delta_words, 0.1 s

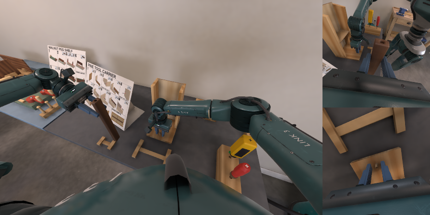R -6 556 343, 0 100 1, -90 0 43, 26. L -237 321 298, 83 47 -31, -35 1 -94, 31. Base. Head 6 46. Camera 592, 0 72 70, 100 0 0

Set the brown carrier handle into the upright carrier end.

R right 5 up 23 near 5 cw 1 L right 6 up 1 away 1 close 31 B500500500 E500500
